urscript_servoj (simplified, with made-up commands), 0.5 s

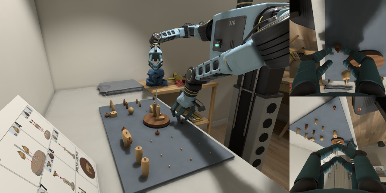R joints 60 99 -70 124 -54 56 25, 381 -263 1005, 16 65 -74, -97 24 0, 0, tips 19 -5 129, 19 5 130, -19 5 130, -19 -5 130. L joints 80 43 -117 124 -125 49 113, 343 56 824, 12 -32 -94, 94 35 0, 29, tips 19 23 131, 19 -22 131, -19 -22 131, -19 22 131. Torso joints 720. Base. Camera 634 685 1165, -18 -93 -34, -98 19 -2
right: servoj([1.0465, 1.7206, -1.2142, 2.1587, -0.9388, 0.9842, 0.4385])
right: rq_move(255)
right: set_thumb([0.019, -0.005, 0.129])
right: set_index([0.019, 0.005, 0.130])
right: set_middle([-0.019, 0.005, 0.130])
right: set_ring([-0.019, -0.005, 0.130])
left: servoj([1.4009, 0.7454, -2.0373, 2.1685, -2.1776, 0.8496, 1.9791])
left: rq_move(189)
left: set_thumb([0.019, 0.023, 0.131])
left: set_index([0.019, -0.022, 0.131])
left: set_middle([-0.019, -0.022, 0.131])
left: set_ring([-0.019, 0.022, 0.131])
set_torso([0.720])
set_base([0.000, 0.000, 0.0000])

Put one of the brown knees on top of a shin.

right: set_thumb([0.019, 0.012, 0.119])
right: set_index([0.019, -0.020, 0.113])
right: set_middle([-0.019, -0.021, 0.112])
right: set_ring([-0.019, 0.020, 0.113])
left: servoj([1.3711, 0.7221, -2.0375, 2.1378, -2.2051, 0.8400, 1.9896])
left: rq_move(195)
left: set_thumb([0.019, 0.020, 0.131])
left: set_index([0.019, -0.020, 0.131])
left: set_middle([-0.019, -0.019, 0.131])
left: set_ring([-0.019, 0.020, 0.131])
